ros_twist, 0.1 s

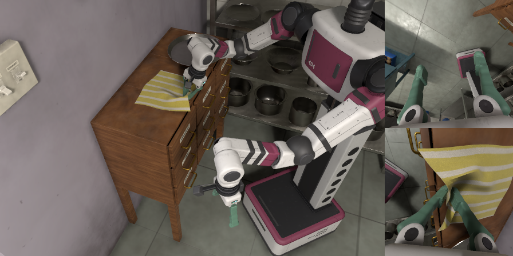R 471 -318 925, 28 -13 -95, 47 -85 25, 2. L 562 212 935, 0 0 -100, 0 -100 0, 100. Camera 813 620 1818, -24 -63 -74, -92 38 -3

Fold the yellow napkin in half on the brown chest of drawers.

right_twist: {linear: {x: 0.000, y: 0.000, z: 0.000}, angular: {x: 0.00, y: 0.00, z: 0.00}}
right_gripper: {position: 0.000}
left_twist: {linear: {x: 0.000, y: 0.000, z: 0.000}, angular: {x: 0.00, y: 0.00, z: 0.00}}
left_gripper: {position: 0.100}
